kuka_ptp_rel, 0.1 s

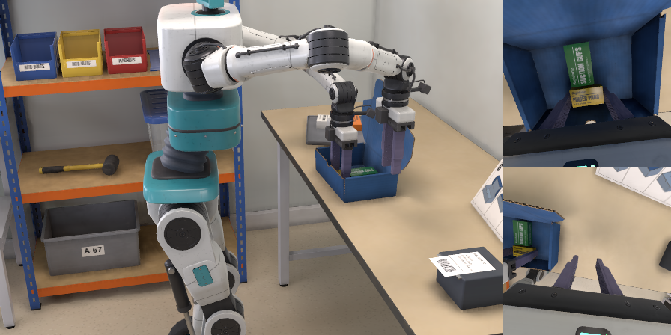R joints 109 35 -122 89 107 -70 37, 511 -213 152, 0 0 -100, 17 -99 0, 44. L joints 71 14 -94 88 72 -81 85, 429 14 23, 0 0 -100, 16 -99 0, 72. Torso joints 388. Base. Camera 26 -1814 857, 7 92 -40, 100 -9 -2

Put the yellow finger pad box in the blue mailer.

L: PTP_REL {A1 -0.02, A2 -0.02, A3 -0.04, A4 -0.05, A5 -0.05, A6 0.04, A7 -0.02}
L: GRIP(87.5)
